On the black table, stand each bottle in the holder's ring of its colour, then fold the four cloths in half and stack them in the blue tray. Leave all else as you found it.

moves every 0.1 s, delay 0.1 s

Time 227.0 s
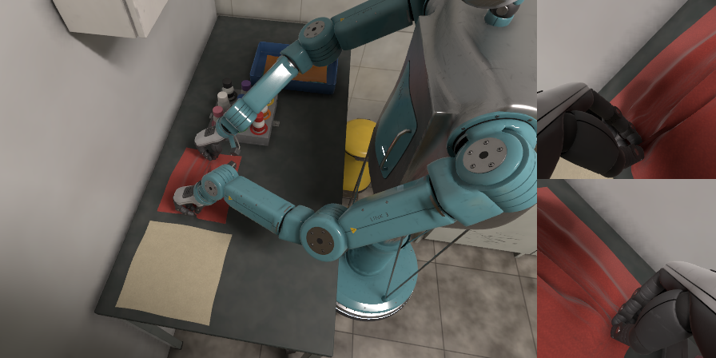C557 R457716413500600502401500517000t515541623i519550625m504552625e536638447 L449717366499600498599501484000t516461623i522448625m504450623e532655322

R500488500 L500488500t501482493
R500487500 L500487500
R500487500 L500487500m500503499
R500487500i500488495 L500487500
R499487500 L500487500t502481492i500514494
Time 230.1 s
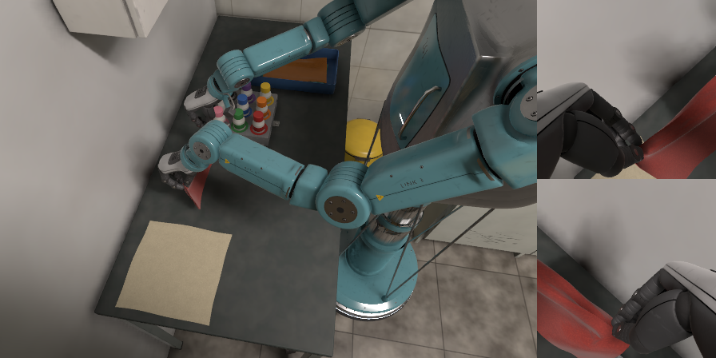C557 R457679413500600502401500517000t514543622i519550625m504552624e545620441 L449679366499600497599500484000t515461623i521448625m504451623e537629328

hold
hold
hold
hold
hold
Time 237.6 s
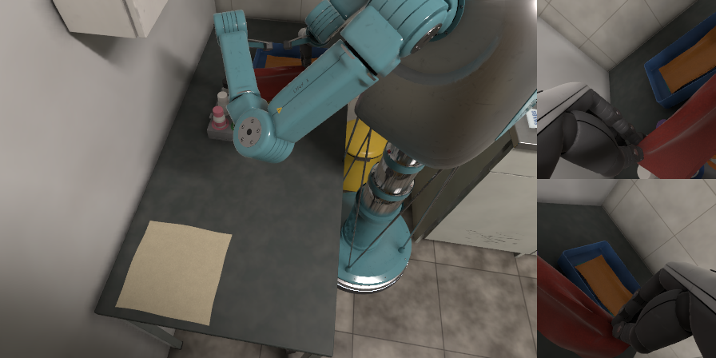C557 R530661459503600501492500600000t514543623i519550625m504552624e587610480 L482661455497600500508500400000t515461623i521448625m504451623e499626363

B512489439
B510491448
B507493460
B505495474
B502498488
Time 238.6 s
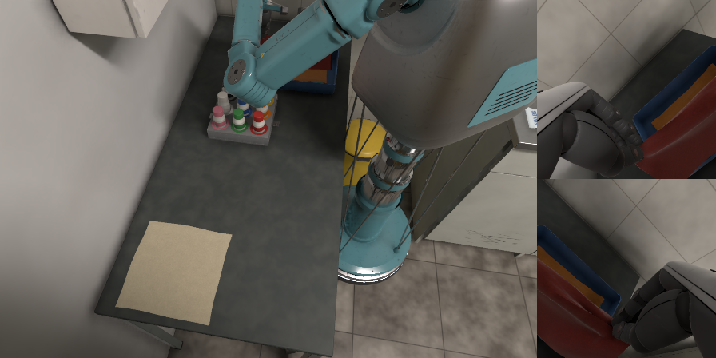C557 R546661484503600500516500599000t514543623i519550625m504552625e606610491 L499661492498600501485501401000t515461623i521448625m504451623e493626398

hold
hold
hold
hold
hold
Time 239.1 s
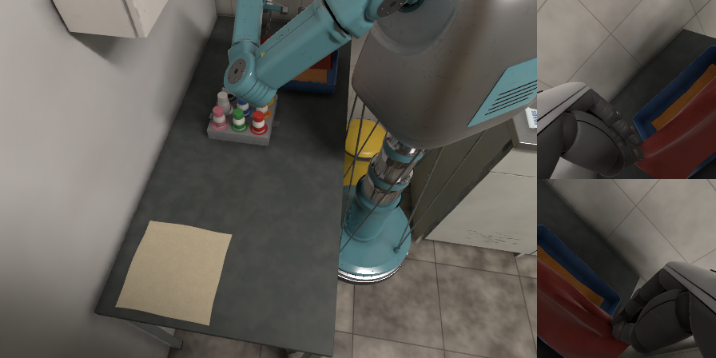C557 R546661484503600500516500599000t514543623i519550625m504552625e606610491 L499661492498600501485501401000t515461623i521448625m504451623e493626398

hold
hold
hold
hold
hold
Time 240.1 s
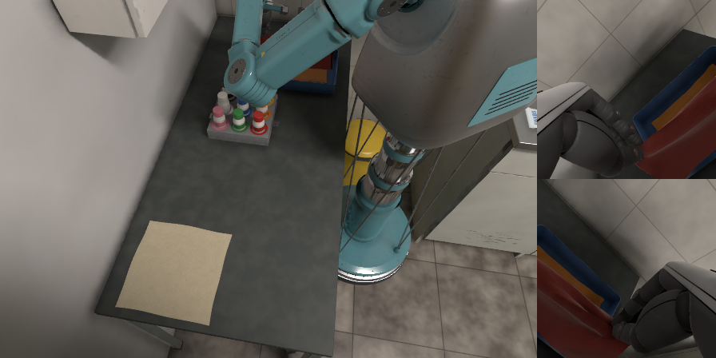C557 R546661484503600500516500599000t514543623i519550625m504552625e606610491 L499661492498600501485501401000t515461623i521448625m504451623e493626398

R499503497 L499503497
R498505495 L498505495
R498505494 L498505494
R499504494 L499505495
R499503496500501500500 L499504496500501500500
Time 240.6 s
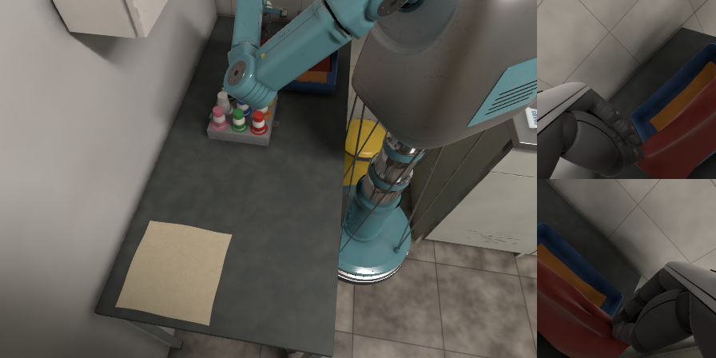C557 R545663483503600500516500599000t514543623i519550625m504552625e605610489 L498663490498600501485500401000t515461623i521448625m504451623e493626396

R500502498
R500501499
hold
hold
hold
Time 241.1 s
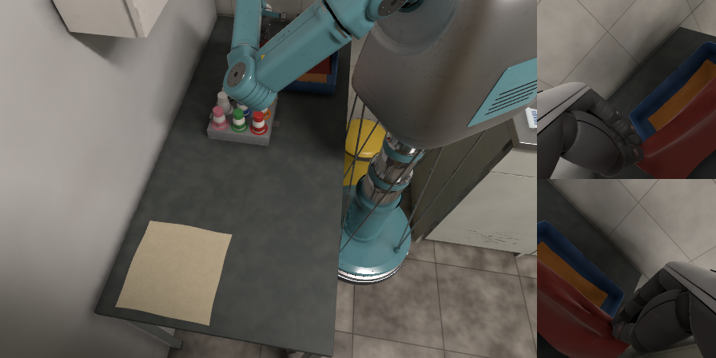C557 R545664481503600500517500599000t514543623i519550625m504552625e604611488 L498664489498600501484500401000t515461623i521448625m504451623e493626395

hold
R500503500 L500503500
R500509500e500510500 L500509500e496505499
R500517500e499519502 L500517500e494512499
R500524500e499523503 L500524500e494518499
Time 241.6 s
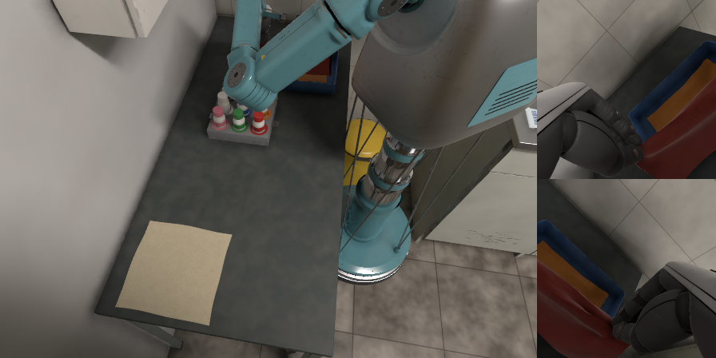C557 R545666481503600500517500599000t514543623i519550625m504552625e604612488 L498666489498600501484500401000t515461623i521448625m504451623e493627394

R500528501e498522503 L499528500e496519499
R500527500e498521503 L500527500e496518499
R500522500e498520503 L500523500e496518500
R500520500e498519504 L500521500e496518500
R500521500e497519504 L500521500e496518500
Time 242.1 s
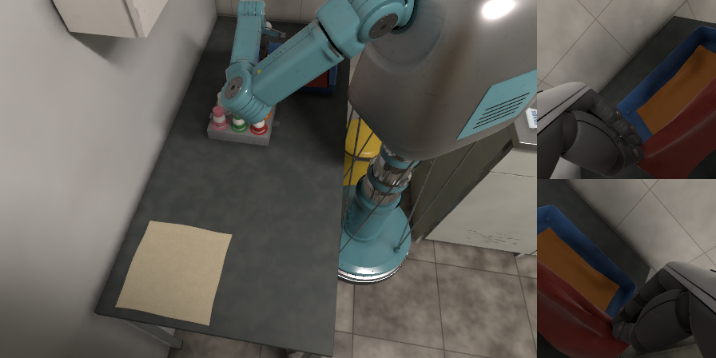C557 R545679481503600500517500599000t514543623i519550625m504552625e604624490 L498679489498600501484500401000t515461623i521448625m504451623e490637394

R500521500e497519504 L500520500e495517500
R500520500e497518505 L500519500e495516500
R500516500e497517505 L500516500e494515500
R500510500e497513505 L500509500e493510501
R500503500 Le495503500
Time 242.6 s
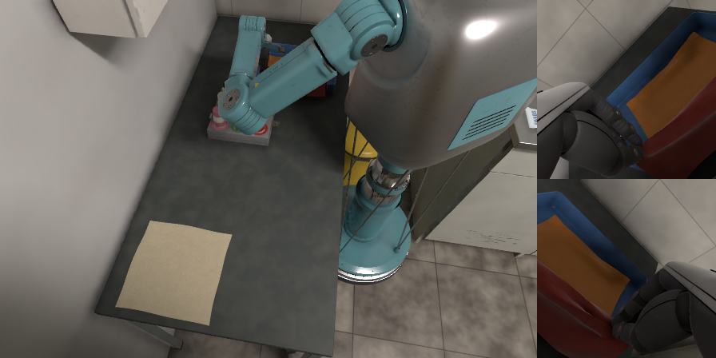C557 R545689481503600500517500599000t514543623i519550625m504552625e602634492 L498689489498600501484500401000t515461623i521448625m504451623e488645394

hold
hold
hold
hold
hold
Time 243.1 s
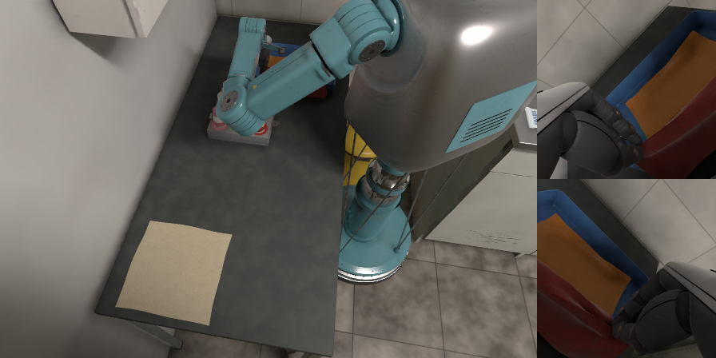C557 R545690481503600500517500599000t514543623i519550625m504552625e602635493 L498690489498600501484501401000t515461623i521448625m504451623e486646394

hold
hold
R500500500
L500501501
R500500502 L500501502
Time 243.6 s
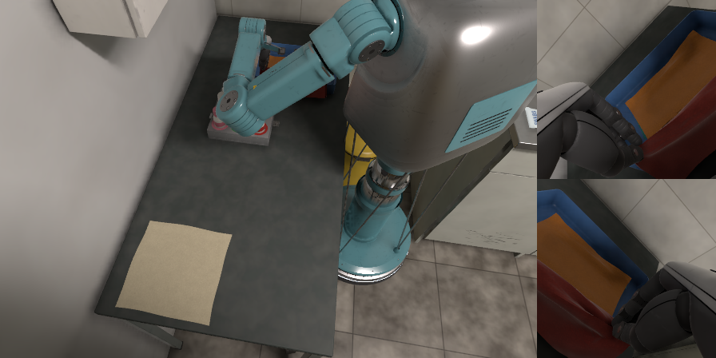C557 R545690481503600500517500599000t514543623i519550625m504552624e602635493 L498690489498600501484500401000t515461623i521448625m504451623e486646394

R501501504 L500501504
R501502506 L501501506
R501502508e505504503 L501502509
R502502511e507506503 L502502511
R503503513e508505505 L502503513
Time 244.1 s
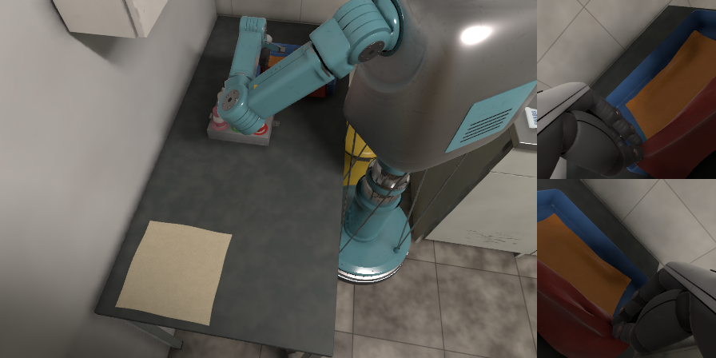C557 R545691484503600500517500599000t514543623i519550625m504552624e603636494 L498691492498600501484500401000t515461623i521448625m504451623e487648397

R503504516 L502503515
R503504517 L503504517
R503504519 L503504519
R503504520 L503505520
R503505521 L503505521
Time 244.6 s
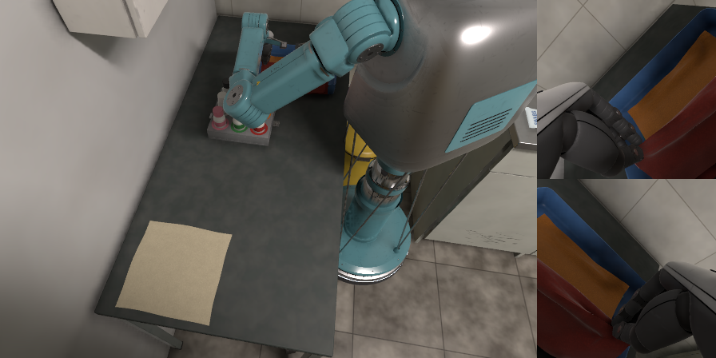C557 R547692492503600500517500599000t514543623i519550625m504552624e607637497 L500692500498600501484500401000t515461623i521448625m504451623e490651405

R503505521 L504505521
R504504521 L503504520
R504504520 L503504520
R504505520 L503505520
R503505520 L504505521
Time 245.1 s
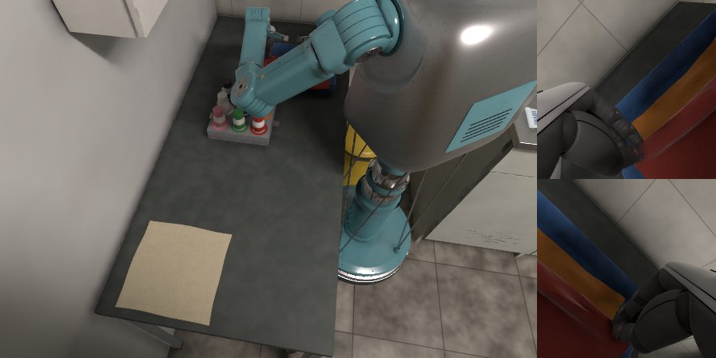C557 R549695503503600500517500599000t514543623i519550625m504552624e611636502 L501695511498600501484500401000t515461623i521448625m504451623e493653416

R503506520 L503506520
R503507519 L503507519
R503509519 L503509518
R503511518 L503511518
R503514516e506508499 L503514516
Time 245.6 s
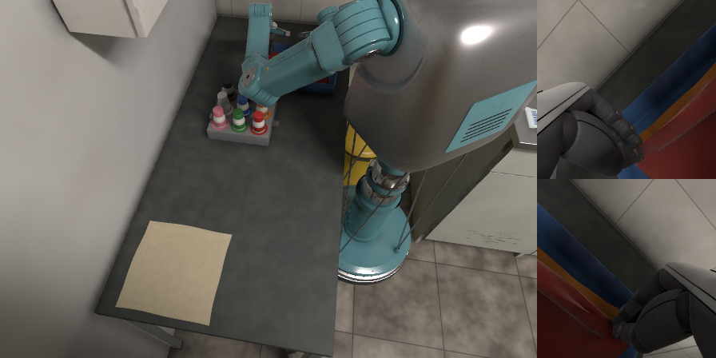C557 R550698513503600500517500599000t514543623i519550625m504552624e614636505 L503698521498600501484500401000t515461623i521448625m504451623e498654426

R503515514e505509498 L502515514
R503516511 L502515511
R502515509 L502515510
R501514507 L501514507
R500512505e501508494 L501512505
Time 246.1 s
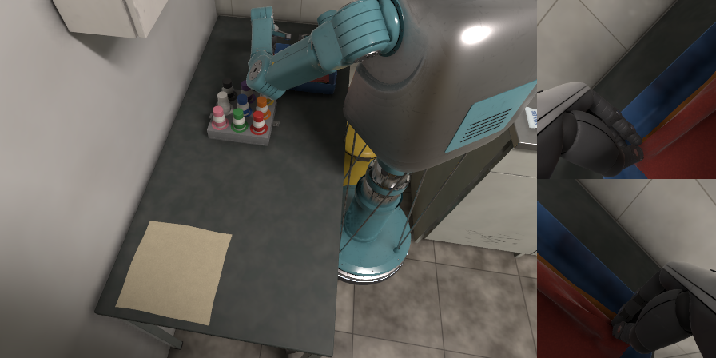C557 R551706520503600500517500599000t514543623i519550625m504552624e616640504 L504706528498600501484500401000t515461623i521448625m504451623e502655433

R500510503e502509493 L500510503
R501509502e501508494 L500509502
R501507501 L500507501
R500504500 L500504501
R500502500 L500502500
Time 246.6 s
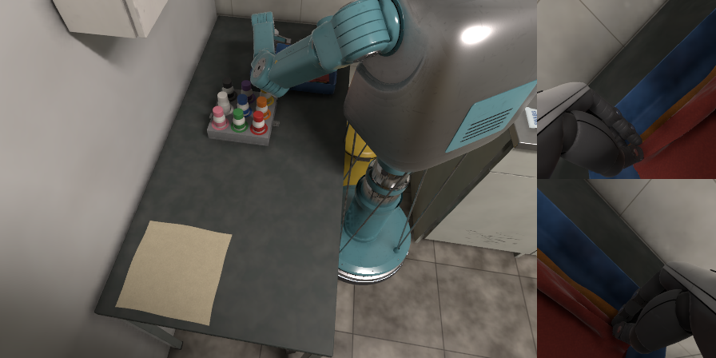C557 R552711522503600500517500599000t514543623i519550625m504552624e617643501 L504711530498600501484500401000t515461623i521448625m504451623e505655435

hold
hold
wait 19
R500500499i501488495 Lt502482493i499513494m501502499
R500500498t503505497i501497497m501501499 L500500499t501491497i499504498m500495501
Rt502491501i501511501m500511501 Lt500505500i499491500m500486502
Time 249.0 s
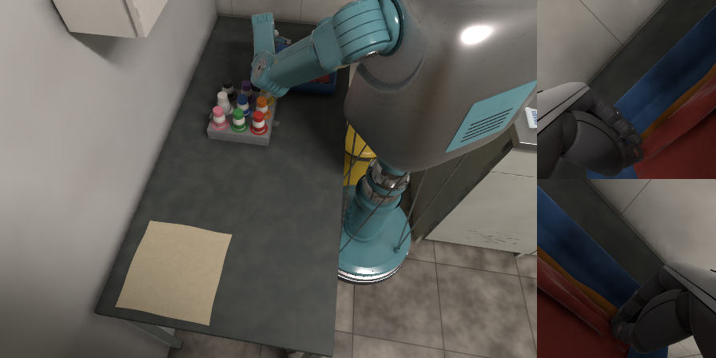C557 R552712522503600500517500599000t514543623i521550625m504552625e617643501 L505712530497600501484500401000t516461624i522448625m504451623e505655435

Rt501483502i501517501m500514501 L500500499t499513501i499484501m500485502
R499496500t501482503i500514501m500514501 L499496499t500516501i500484500m500486501
R499490499t500489501i500509500 L499491499t500511501i500491500m500492501
R500482498 L499483498
R500477497 L500476497t500501500
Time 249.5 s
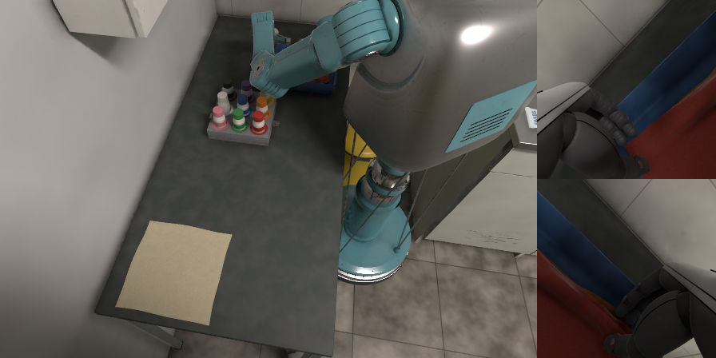C557 R551709521503600500517500599026t515526624i521567625m504568625e617643501 L504709529497600501484500401028t515475624i521432625m504432625e504655434

R499473493 L499472493
R498471488 L498470488t500499500
R498472483 L498472483
R497474479e494492502 L497475479
R496476477 L497476477
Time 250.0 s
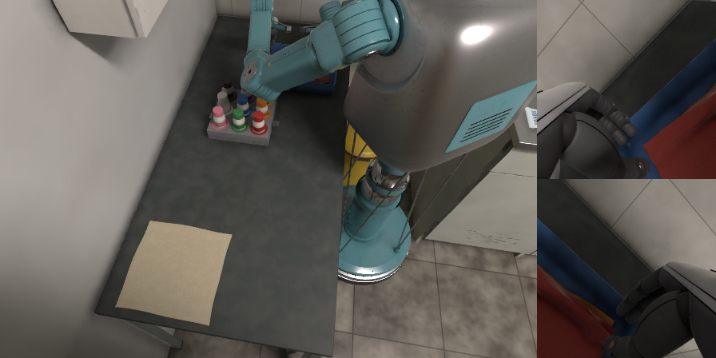C557 R551695515502600500517500599028t515525624i521568625m504569625e617640504 L504695523497600501484501401028t515475624i521432625m504432626e499653429

R496478476e490490499 L497477476
R497479478e489487500 L497479478
R497481480e490488500 L497482480
R498486485e492492499 L498486485
R499492490e495494499 L498491490
